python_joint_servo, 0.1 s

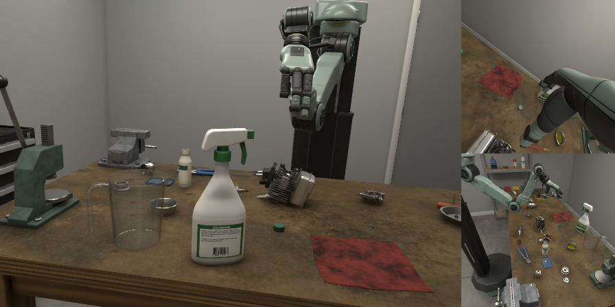R joints 20 48 104 13 -115 -10, 697 -156 288, 0 0 -100, 100 0 0, 115, tips 19 -13 147, 30 125 149, 8 126 150, -13 49 81. Torso joints 690. Camera 1612 -198 376, -96 -13 -23, -15 99 5
arm.servo_j([0.341, 0.829, 1.808, 0.224, -2.010, -0.180])
arm.gripper.move(0.115)
arm.move_thumb(0.019, -0.013, 0.147)
arm.move_index(0.030, 0.125, 0.149)
arm.move_middle(0.008, 0.126, 0.150)
arm.move_ring(-0.013, 0.049, 0.081)
torso.move(0.690)

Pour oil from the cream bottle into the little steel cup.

arm.servo_j([0.343, 0.829, 1.809, 0.225, -2.011, -0.180])
arm.move_thumb(0.019, -0.013, 0.148)
arm.move_index(0.030, 0.124, 0.149)
arm.move_middle(0.008, 0.125, 0.150)
arm.move_ring(-0.013, 0.049, 0.080)
